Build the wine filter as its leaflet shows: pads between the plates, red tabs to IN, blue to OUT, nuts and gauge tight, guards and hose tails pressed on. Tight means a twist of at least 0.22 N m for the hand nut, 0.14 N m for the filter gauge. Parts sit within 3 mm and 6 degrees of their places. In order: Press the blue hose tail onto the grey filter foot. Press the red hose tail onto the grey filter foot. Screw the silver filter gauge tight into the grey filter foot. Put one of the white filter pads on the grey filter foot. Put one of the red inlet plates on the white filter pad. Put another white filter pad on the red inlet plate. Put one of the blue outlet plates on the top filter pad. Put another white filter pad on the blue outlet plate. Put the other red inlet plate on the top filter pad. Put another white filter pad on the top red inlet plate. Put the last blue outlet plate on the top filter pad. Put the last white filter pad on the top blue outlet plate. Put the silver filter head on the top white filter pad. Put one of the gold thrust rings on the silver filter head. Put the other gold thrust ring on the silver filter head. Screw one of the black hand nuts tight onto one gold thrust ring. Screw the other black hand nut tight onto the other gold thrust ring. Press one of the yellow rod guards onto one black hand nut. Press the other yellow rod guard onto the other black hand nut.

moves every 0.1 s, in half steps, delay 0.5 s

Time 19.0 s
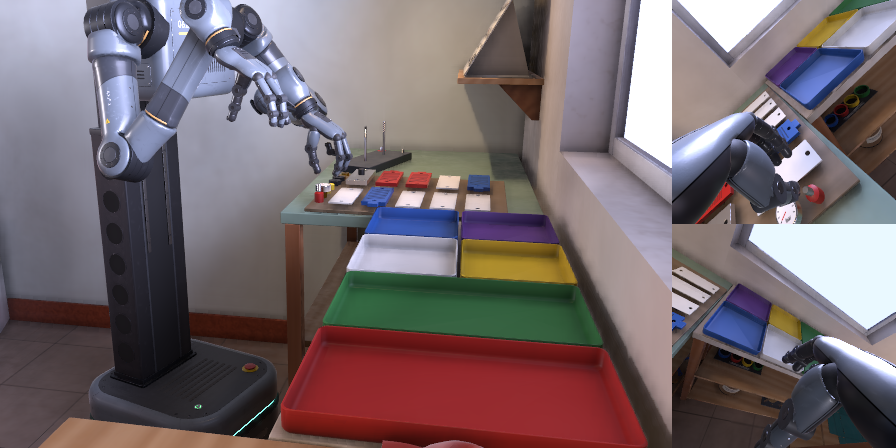C516 R460541571500600498589499454096t517487622i529606623m506607625r482607621e388564591 L492577632500600499403500526031t516477623i526429625m506429625r487460567e476555727

hold
L500502500
L500510500
L501522501
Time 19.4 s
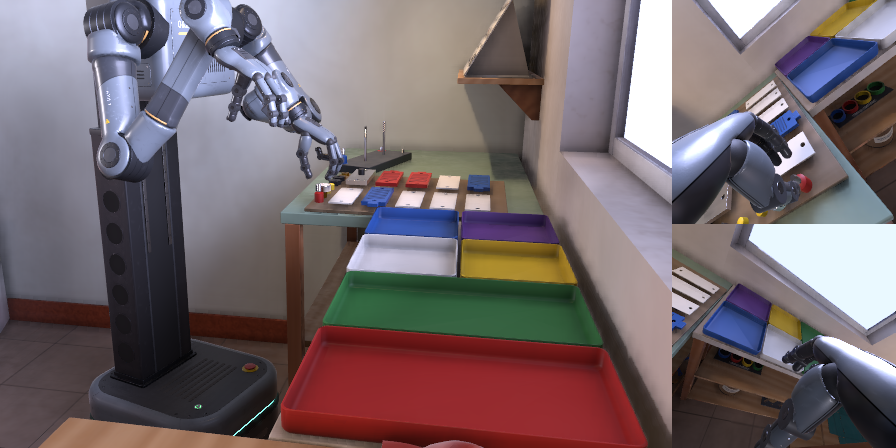C516 R460541571500600498589499454096t517487622i529606623m506607625r482607621e388564591 L489580632500600499402500518031t516477623i526430624m506429625r487460567e474557725

L500526503503500500500
L499528501e500498506
L499526501e500498506
L499524501
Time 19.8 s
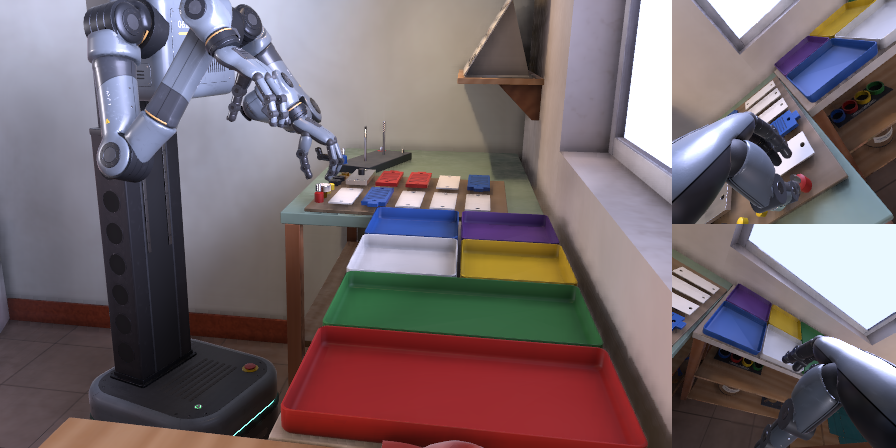C516 R460541571500600498589499454096t517487622i529606623m506607625r482607621e388564591 L489581632500600499402500518031t516477623i526430624m506429625r487460567e473557725

L497522500
L499520499t500498500i500501500m500503500
L500514500t500496500i500504500m500505500
L500506500m500505500
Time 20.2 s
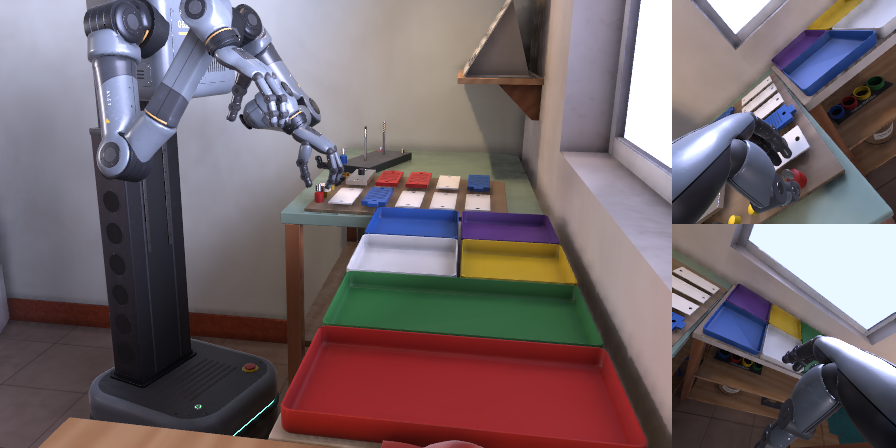C516 R460541571500600498589499454096t517487622i529606623m506607625r482607621e388564591 L489586632500600500402500518031t516477623i526430624m506429625r487460567e473557726

Lt500497500i500504500m500505500
Lt500497500i500504500m500505500
Lt500497500i500504500m500505500
L500498500t500497500i500504500m500505500
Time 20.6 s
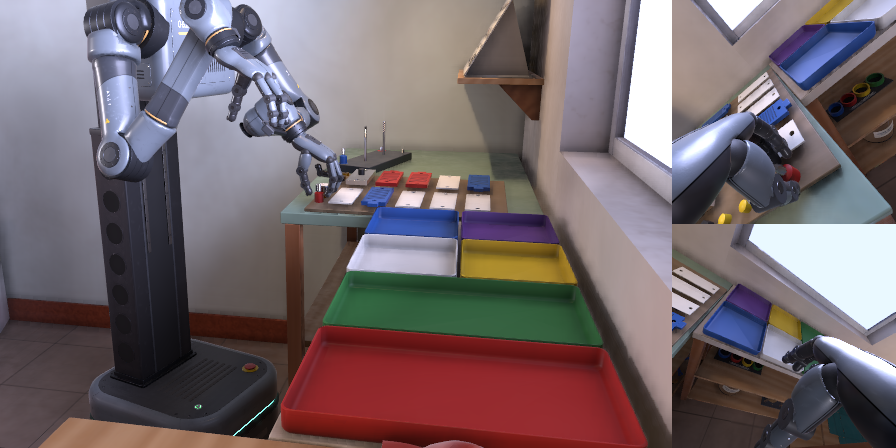C516 R460541571500600498589499454096t517487622i529606623m506607625r482607621e388564591 L488591632500600500402500518027t516475623i526431624m506432625r487460567e472557727

L500488500t500502500i500504500m500500499
L500474500i500504500
L500466500i500504500m500499499
L501466501i500504500
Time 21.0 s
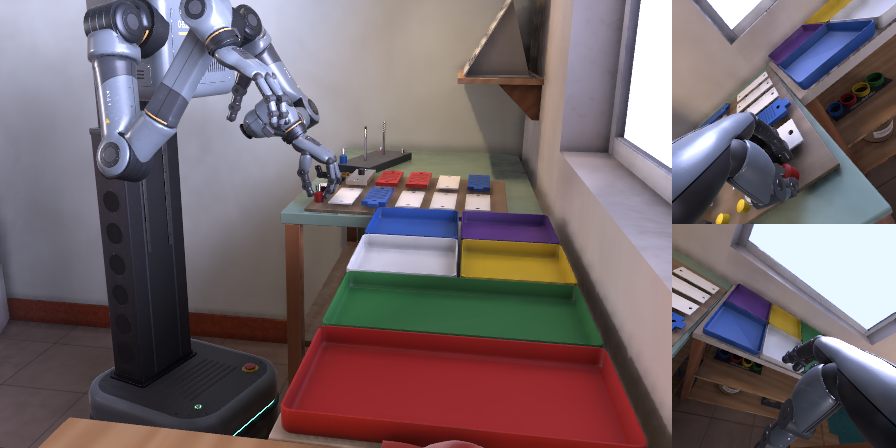C516 R460541571500600498589499454096t517487622i529606623m506607625r482607621e388564591 L488591632500600500402500518018t517472623i525436624m506438625r487460567e472557727

L500478500i500505500
Li500504500
Li500505500
Lt501494499i500502499m500502499
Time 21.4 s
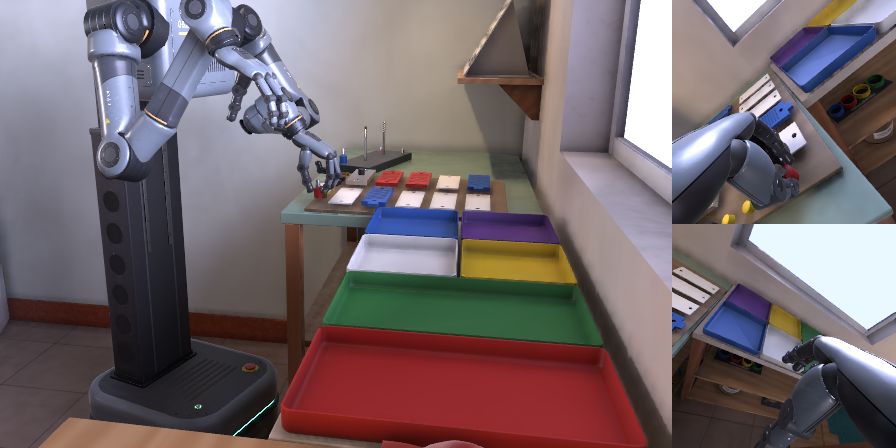C516 R460541571500600498589499454096t517487622i529606623m506607625r482607621e388564591 L489586632500600500402500518018t516474623i525441624m506438624r487460567e472557726

Lt502484496i500506497m500507498r500500497
Lt500496500i500501500m500504500r500501500
Lt499499501m500502501r500500501
Lt499502502m500502501
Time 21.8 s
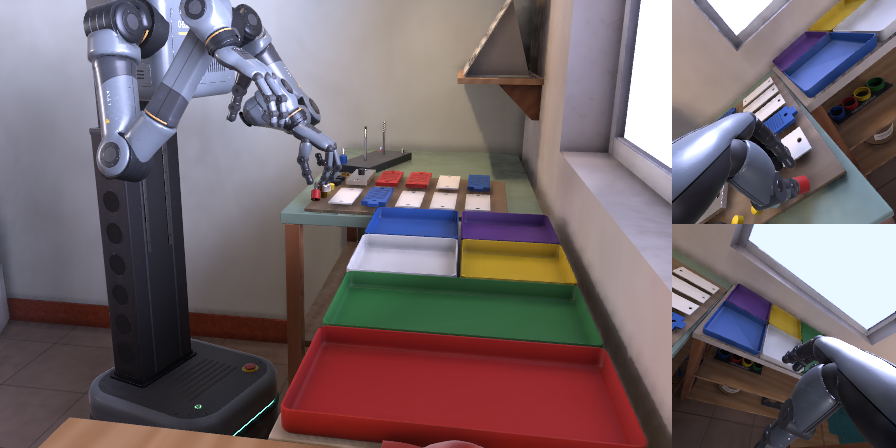C516 R460541571500600498589499454096t517487622i529606623m506607625r482607621e388564591 L489584632500600500402500518015t517474623i524446625m506438624r487460567e473557726

Lt500498501m500503501
Lt500496500m500504500
Lt500495500m500505500
Lt500495500
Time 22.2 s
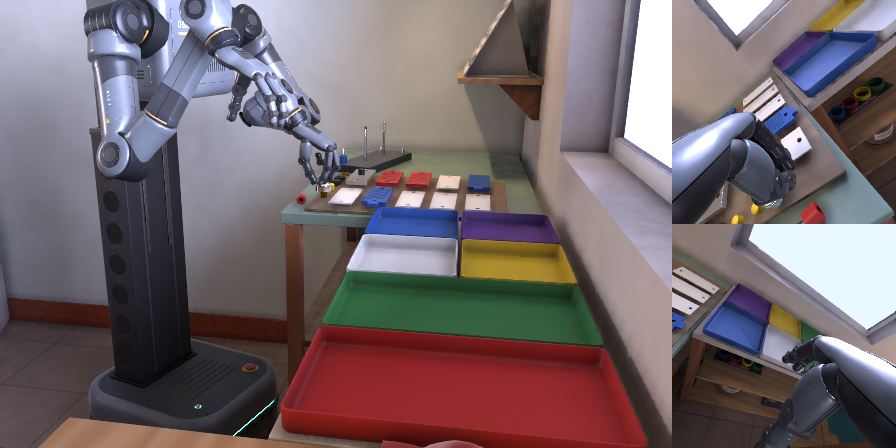C516 R460541571500600498589499454096t517487622i529606623m506607625r482607621e388564591 L489584632500600500402500518005t517466623i524449624m506442624r487460566e473557726

Lt500496500
Lt500496500
Lt501490497i500506498m500505498r500500498
Lt502481492i499511496m500510495r500500497
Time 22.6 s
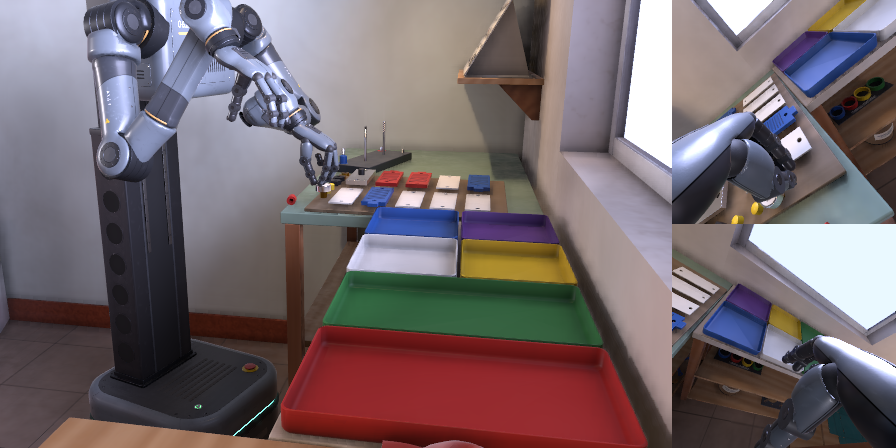C516 R460541571500600498589499454096t517487622i529606623m506607625r482607621e388564591 L489584632500600500402500518000t517463623i524449624m506447624r487460567e473557726

Lt503475488i499514494m500512493r500500497
Lm500510494r500500497
Lt504478490r500500497
Lr500500497
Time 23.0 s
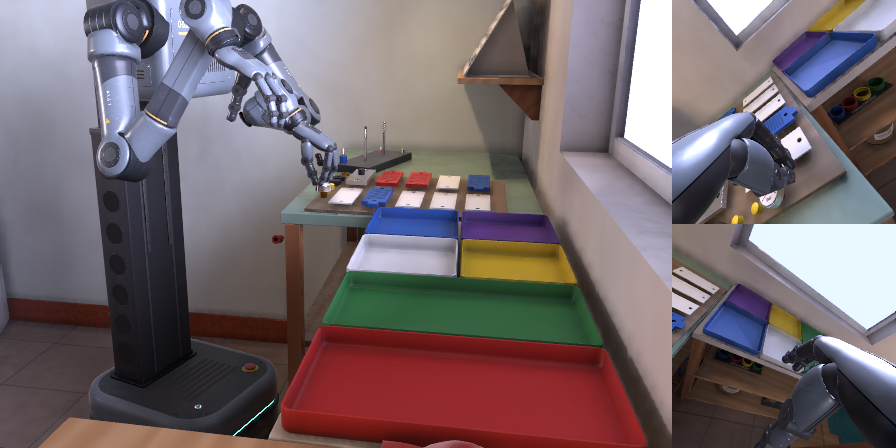C516 R460541571500600498589499454096t517487622i529606623m506607625r482607621e388564591 L489584632500600500402500518000t517459624i524448625m506449624r487460567e473557726

Lr500500497
Lr500500497
hold
Lr500499498
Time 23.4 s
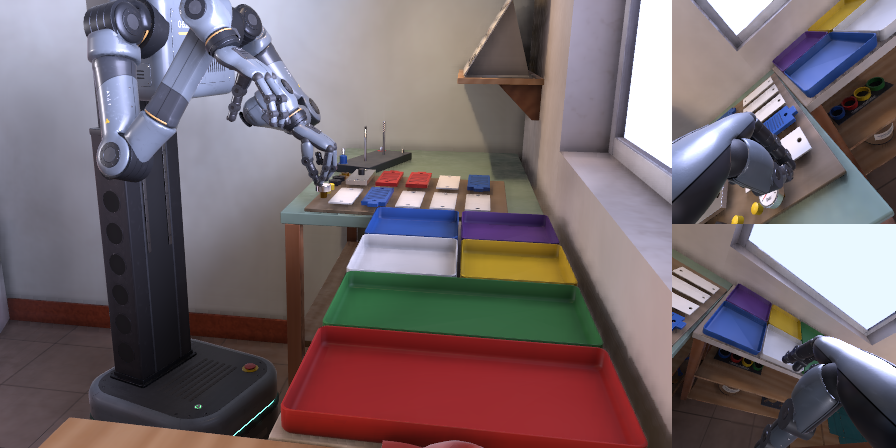C516 R460541571500600498589499454096t517487622i529606623m506607625r482607621e388564591 L489584632500600500402500518000t516457622i524449625m506452623r487459562e473557726

hold
Lr500499499
Lr500499499
Lr500499499
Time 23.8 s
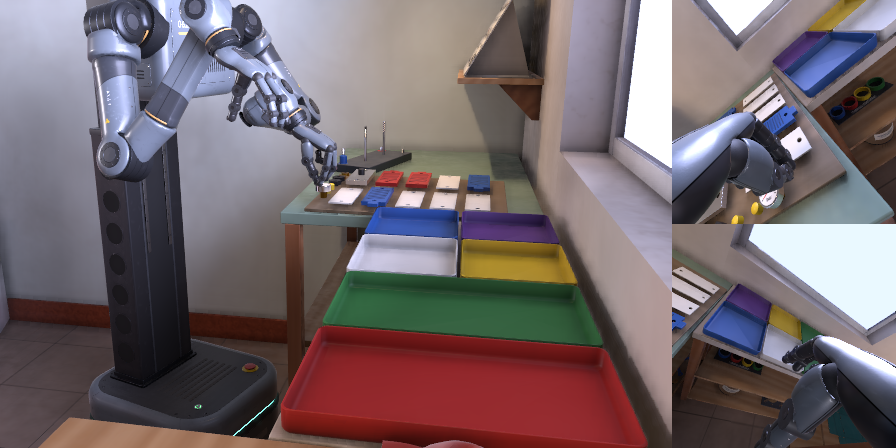C516 R460541571500600498589499454096t517487622i529606623m506607625r482607621e388564591 L489584632500600500402500518000t516457622i524449625m506452623r487459559e473557726

Lr500499499
hold
hold
hold
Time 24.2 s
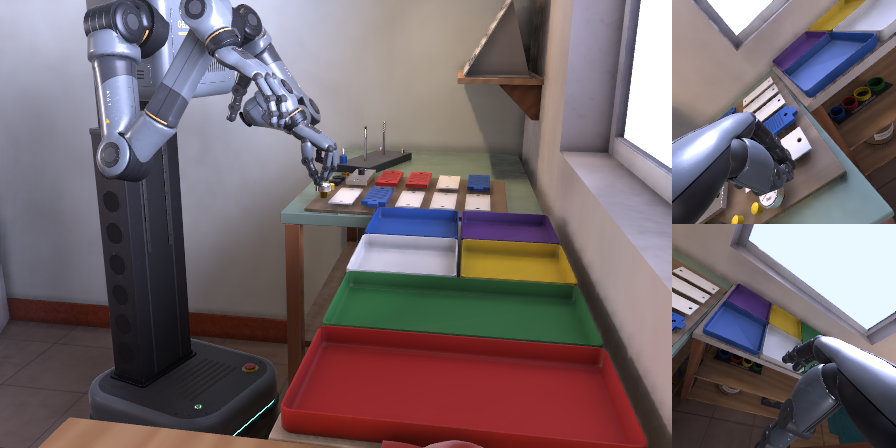C516 R460541571500600498589499454096t517487622i529606623m506607625r482607621e388564591 L489584632500600500402500518000t516457622i524449625m506452623r487458557e473557726

hold
L512486513
L530472526500498503500e515486524
L554468537
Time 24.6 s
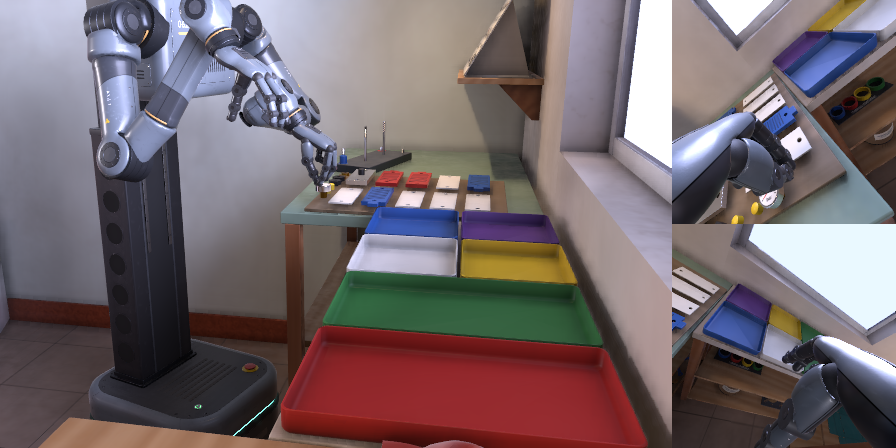C516 R460541571500600498589499454096t517487622i529606623m506607625r482607621e388564591 L489584632500600500402500518000t516457622i524449625m506452623r486457556e473557726

L578468544501498504500
L589472550501498504500
L592472553500498506500
L590472560e516466551
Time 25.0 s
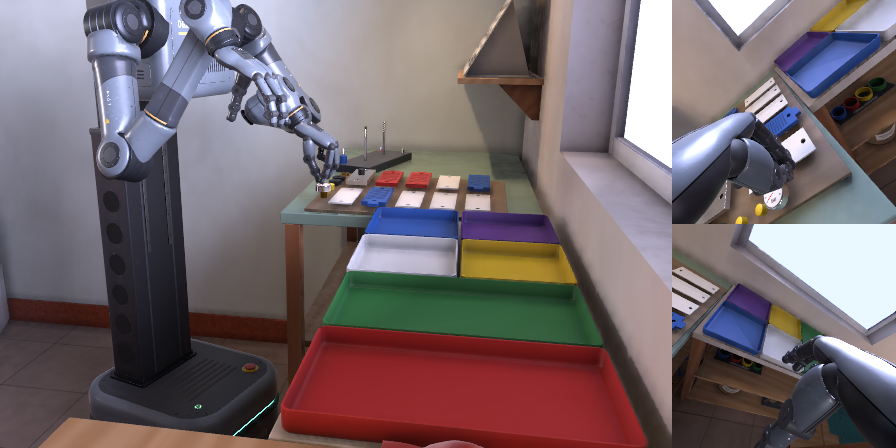C516 R460541571500600498589499454096t517487622i529606623m506607625r482607621e388564591 L491581635499600500402499518000t516457622i524449625m506452623r486457556e474556728

L589472567501498504500e513464554
L580472576e504464557
L572472581
L564472588500500500500
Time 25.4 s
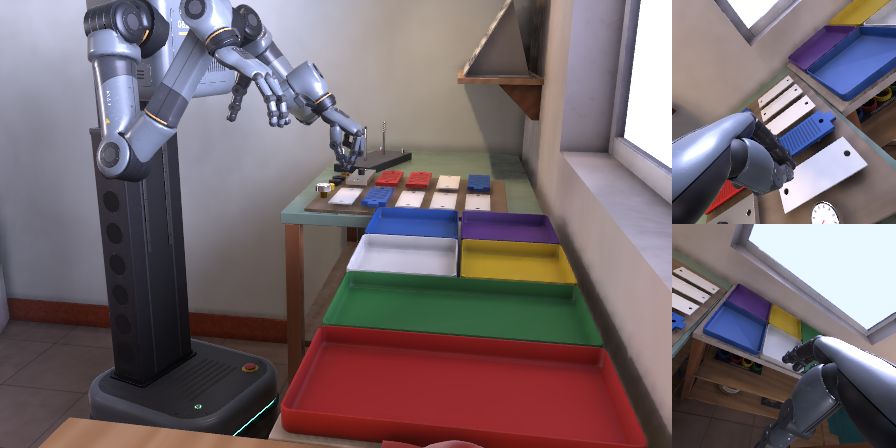C516 R460541571500600498589499454096t517487622i529606623m506607625r482607621e388564591 L512574647495600500401495516000t516457622i524449625m506452623r486457556e478550738

L556474593
L546474597
L539474601
L530472604
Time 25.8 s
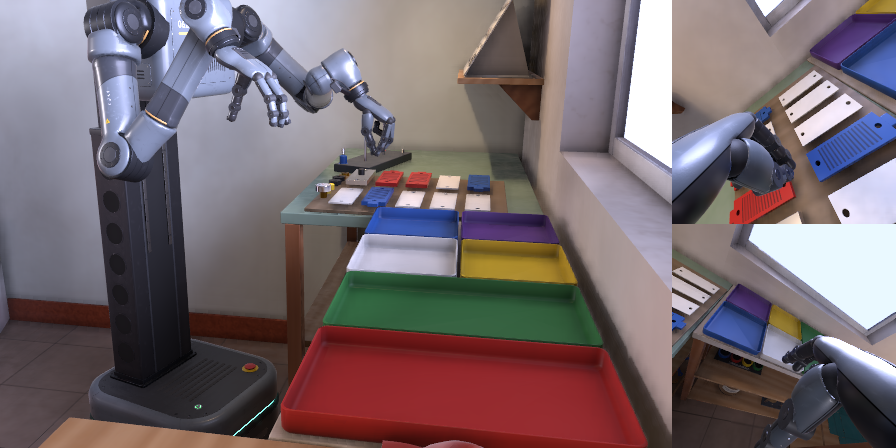C516 R460541571500600498589499454096t517487622i529606623m506607625r482607621e388564591 L527569661493600501401493516000t516457622i524449625m506452623r486457556e479543750

L526472605
L519474607
L514476608
L507478609501500499500
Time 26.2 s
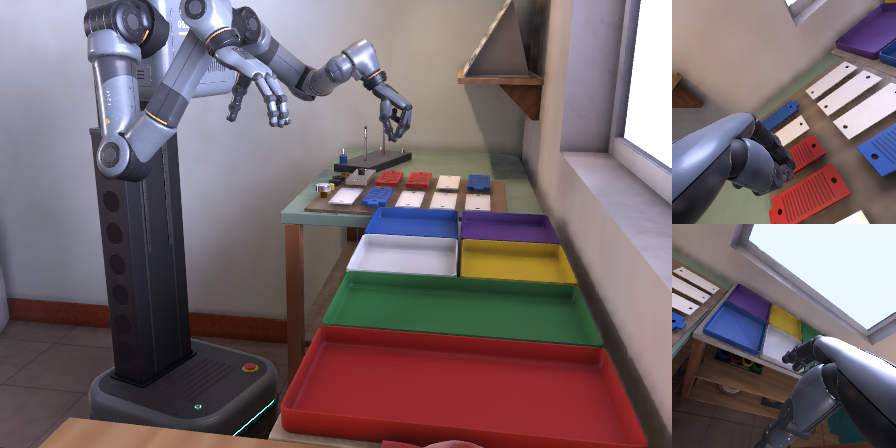C516 R460541571500600498589499454096t517487622i529606623m506607625r482607621e388564591 L538563682493600500402493516000t516457622i524449625m506452623r486457556e472536764

L503478610
L499480612500500497500
L497482613
L494484613501500499500
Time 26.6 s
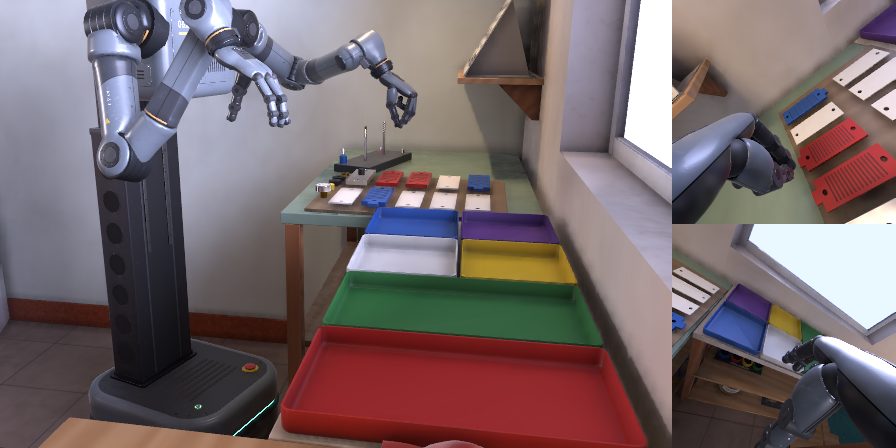C516 R460541571500600498589499454096t517487622i529606623m506607625r482607621e388564591 L542557708493600500401493516000t516457622i524449625m506452623r486457556e461530776

L492486610501500499500
L490492609500500497500
L490500609500500497500
L489508610e455500505
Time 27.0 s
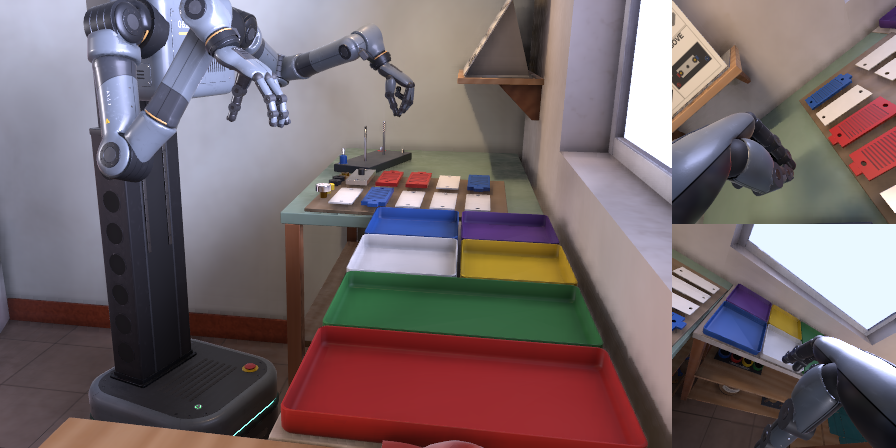C516 R460541571500600498589499454096t517487622i529606623m506607625r482607621e388564591 L542553729495600500401495516000t516457622i524449625m506452623r486457556e447530782

L486518610501502499500e459500503
L485532606500502497500e460506499
L485546597500500497500
L485564583
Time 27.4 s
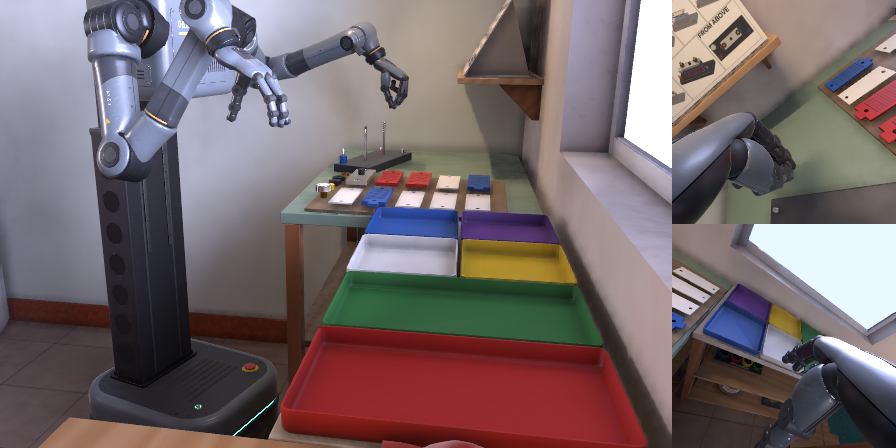C516 R460541571500600498589499454096t517487622i529606623m506607625r482607621e388564591 L540551753497600500401497517000t516457622i524449625m506452623r486457556e435531783

L488576566501500499500
L492578544
L495572524
L498560510
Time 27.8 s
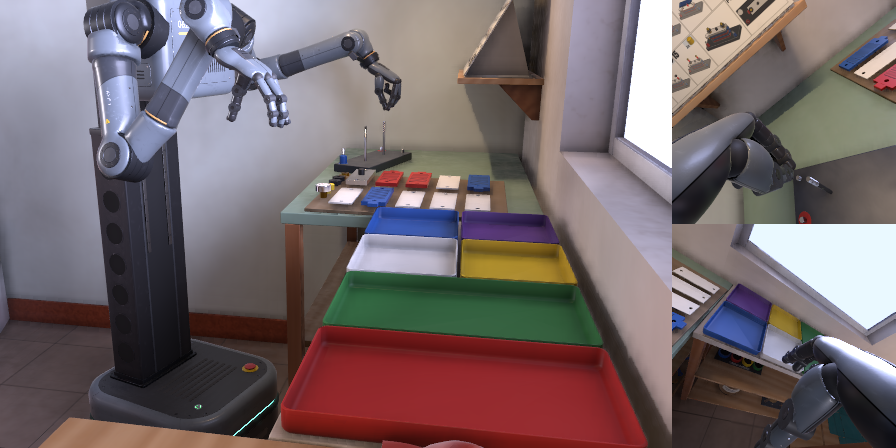C516 R460541571500600498589499454096t517487622i529606623m506607625r482607621e388564591 L537558776499600499402499518000t516457622i524449625m506452623r486457556e427532783

L500546503
L499528501
L500516500
L500508500
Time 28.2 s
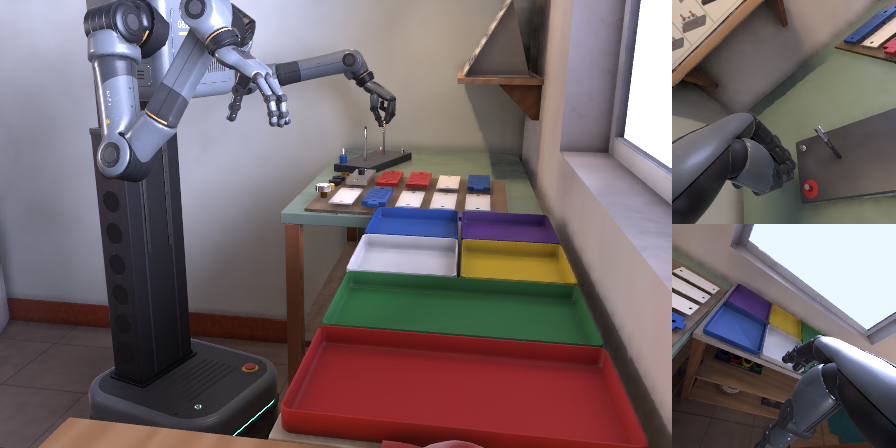C516 R460541571500600498589499454096t517487622i529606623m506607625r482607621e388564591 L535574786499600500402499518000t516457622i524449625m506452623r486457556e424536781

hold
L497502500
hold
L500500500
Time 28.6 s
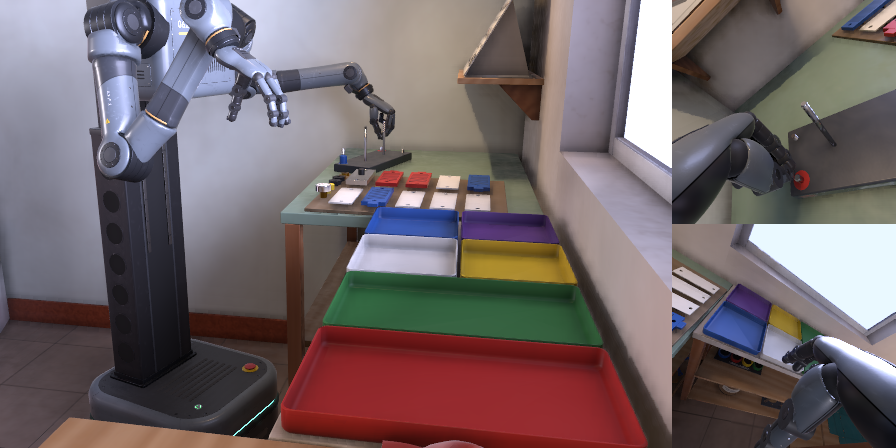C516 R460541571500600498589499454096t517487622i529606623m506607625r482607621e388564591 L535581787499600500402499518000t516457622i524449625m506452623r486457556e424538779

hold
hold
hold
B497500500
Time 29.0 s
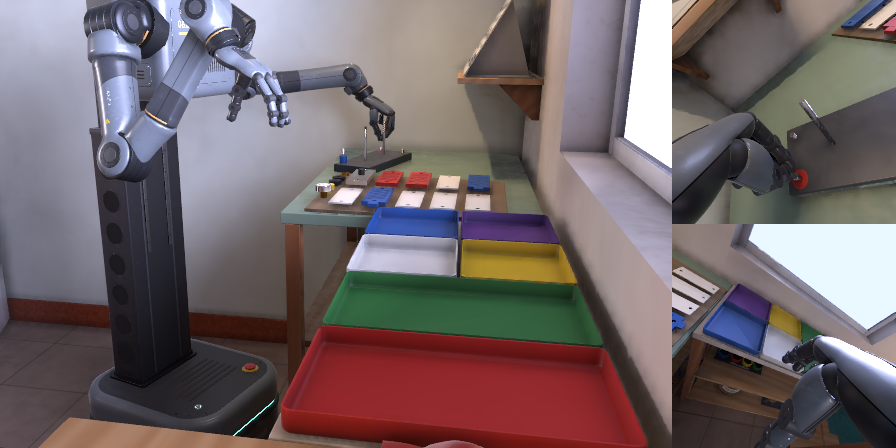C516 R460541571500600498589499454096t517487622i529606623m506607625r482607621e388564591 L535582787499600500402499518000t516457622i524449625m506452623r486457556e423538779

B487500500
L497498500499500499500 B472500500
B459500500
B449500500
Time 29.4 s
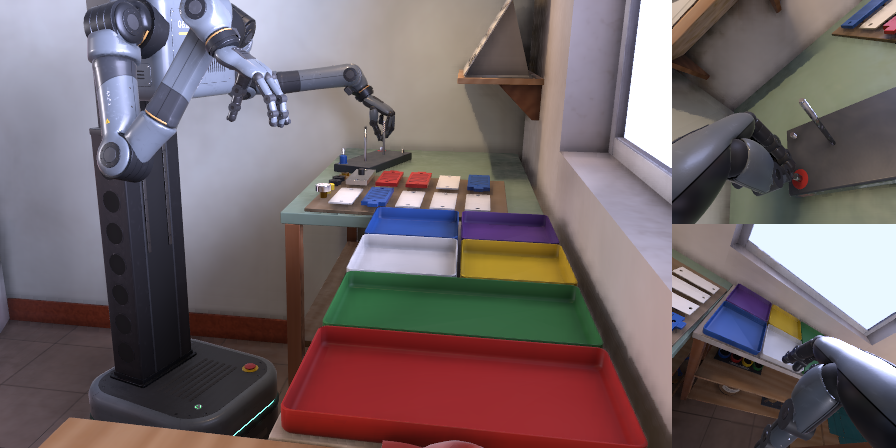C516 R460541571500600498589499454096t517487622i529606624m506607625r482607621e388564591 L535582787499600500402499517000t516457622i524449625m506452623r486457556e423538779

B442500500
B439500500
B441500500
B447500500
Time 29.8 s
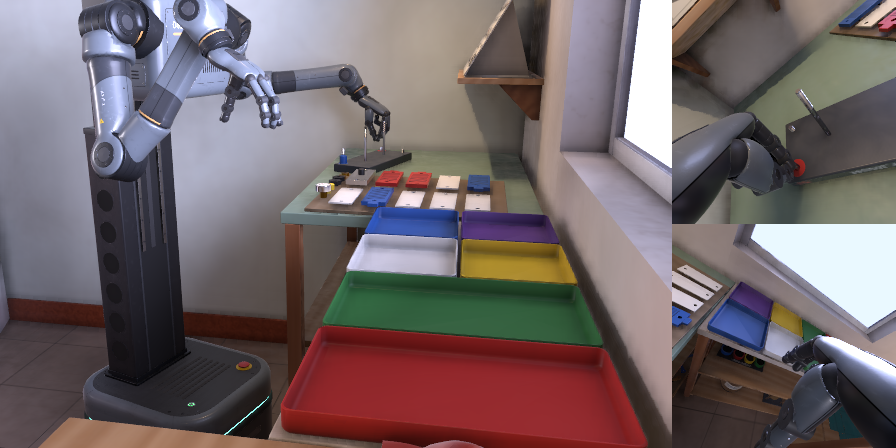C516 R451541575500600499589500454096t517487622i529606623m506607625r482607621e379564596 L527582791499600500402499518000t516457622i524449625m506452623r486457556e414538784

B455500500
B467500500
B481500500
hold
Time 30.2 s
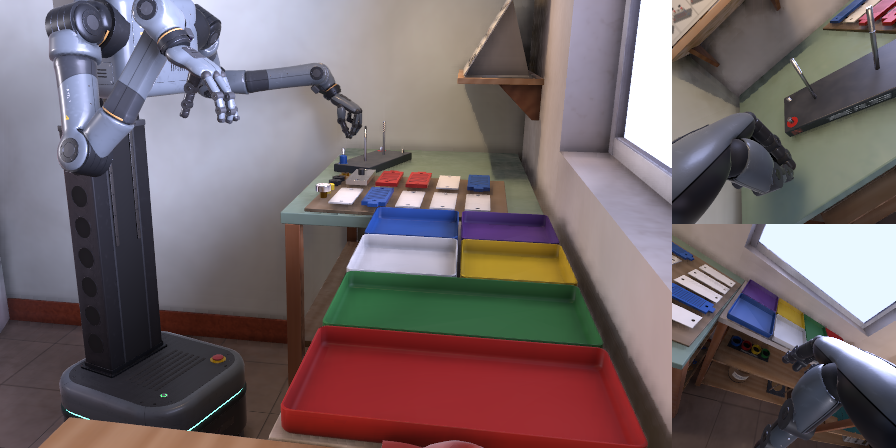C516 R428541588500600498589499454096t517487622i529606623m506607625r482607621e357564607 L503581803500600499402500518000t516457622i524449625m506452623r486457556e392538796

hold
hold
hold
hold
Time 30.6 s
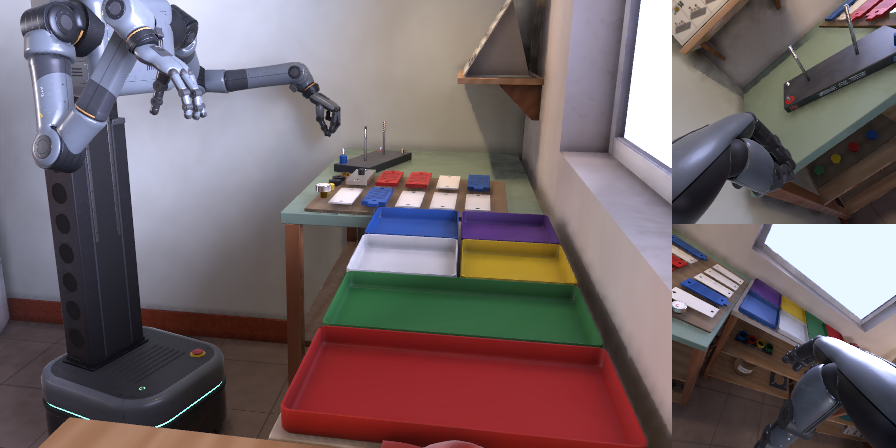C516 R414540595501600498589498454096t517487622i529606623m506607625r482607621e343564614 L490581811500600499402500518000t516457622i524449625m506452623r486457556e378539803

hold
hold
hold
Lt503482492i499511496m500505497
